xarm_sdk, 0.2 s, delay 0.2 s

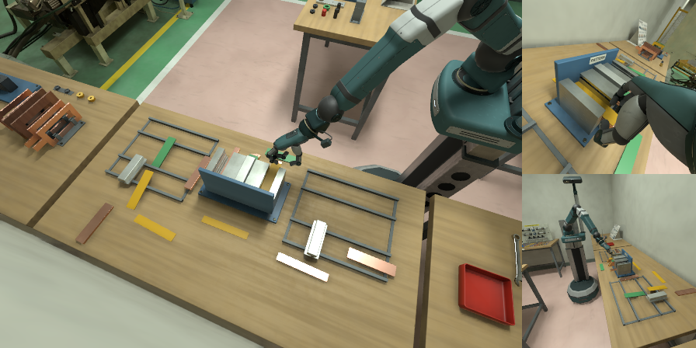R 560 448 122, -8 34 -94, 97 26 1, 22, tips 17 21 106, 17 72 107, 6 44 74. Base. Camera 463 892 842, 19 -46 -87, -93 -37 -1
arm.set_servo_cartesian([560.3, 448.4, 121.8, 179.1, -20.2, 105.4])
arm.set_gripper_position(192)
arm.move_thumb(16.7, 21.2, 106.0)
arm.move_index(16.9, 72.1, 107.3)
arm.move_middle(6.1, 43.6, 74.0)
base.move(0.0, 0.0, 0.0)

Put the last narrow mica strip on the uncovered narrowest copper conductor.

arm.set_servo_cartesian([530.8, 464.8, 125.8, 181.5, -9.9, 119.2])
arm.set_gripper_position(185)
arm.move_thumb(16.7, 21.5, 106.8)
arm.move_index(15.9, 71.8, 107.4)
arm.move_middle(6.3, 43.6, 74.8)
base.move(0.3, 0.0, 0.0)
